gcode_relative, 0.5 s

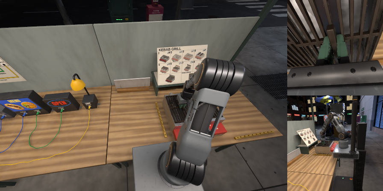R 420 -184 159, 0 0 -100, 0 100 0, 12. Base. Head -8 50. Camera 17 155 802, 64 -9 -77, -14 -99 0

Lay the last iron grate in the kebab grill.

G91 G1 X1.0 Y0.8 Z-7.3 A0.0 B0.0 C0.0 S0.0
